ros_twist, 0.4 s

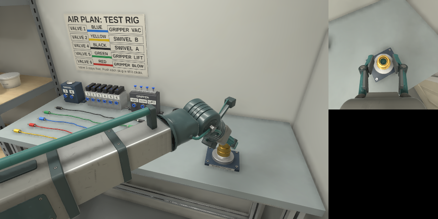R 666 -473 82, 63 -32 -71, -46 -89 0, 48. Camera 109 -435 494, 84 25 -49, 28 -96 -2

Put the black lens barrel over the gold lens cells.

twist: {linear: {x: 0.007, y: 0.007, z: 0.048}, angular: {x: -0.04, y: 0.05, z: 0.04}}
gripper: {position: 0.048}
